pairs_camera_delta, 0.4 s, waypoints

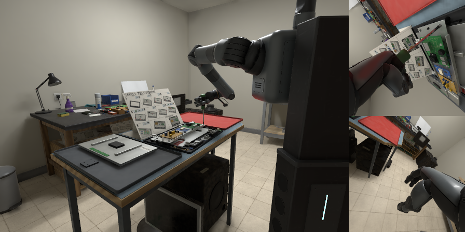R 986 -79 1150, 1 98 22, -53 -18 83, 63, tips 16 7 123, 27 86 125, 6 86 125, -16 86 121. L 138 -70 1205, -73 35 -59, 59 -13 -80, 0, tips 23 -35 95, 25 -41 68, 6 -41 67, -13 -38 60. Base. Camera 370, -1 -98 -22

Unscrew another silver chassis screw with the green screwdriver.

R: position x=+0 y=-1 z=+1 rotation rx=+0.0 ry=-0.1 rz=+0.0 grip=-1 thumb thumb_x=+0 thumb_y=+1 thumb_z=+0 index index_x=+0 index_y=-1 index_z=+0 middle middle_x=+0 middle_y=+1 middle_z=+0 ring ring_x=+0 ring_y=+0 ring_z=+0 | L: position x=+16 y=+3 z=-13 rotation rx=-0.4 ry=-17.0 rz=-4.0 thumb thumb_x=+0 thumb_y=-1 thumb_z=-1 index index_x=+0 index_y=+0 index_z=-2 middle middle_x=+0 middle_y=+0 middle_z=-8 ring ring_x=+0 ring_y=-5 ring_z=+1 | base forward=+0 left=+0 turn_left=+0.0
